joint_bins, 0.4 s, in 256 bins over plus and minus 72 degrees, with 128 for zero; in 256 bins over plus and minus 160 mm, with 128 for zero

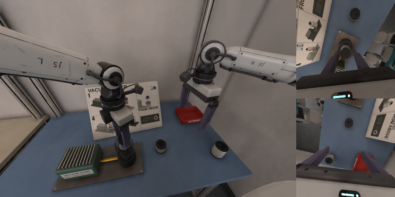R joints 124 71 -107 116 -74 99 142, 378 -333 214, 0 0 -100, 99 -12 0, 128. L joints 134 -4 -128 90 -38 61 173, 412 -33 172, 0 0 -100, -95 -32 0, 56. Torso joints 354. Base. Camera 152 -34 522, 77 -32 -56, -39 -92 0

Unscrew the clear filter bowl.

128 128 128 128 128 128 128 255 128 128 128 128 128 128 128 111 128 128 128 128
